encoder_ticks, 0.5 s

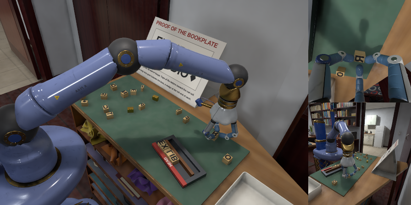R joints 16 58 -24 54 21 72 -25, 611 -273 43, 0 0 -100, 98 -20 0, 22, tips 0 -23 133, 16 13 132, -12 7 129. Torso joints 452. Base. Camera 55 -555 642, 51 59 -62, 77 -64 4
2226,2704,1773,2666,2290,2863,1767,22,0,-23,133,16,13,132,-12,7,129,452,0,0,2048

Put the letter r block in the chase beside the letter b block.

2200,2521,1732,2957,2275,2774,1792,7,0,-16,129,12,4,128,-12,7,129,452,0,0,2048
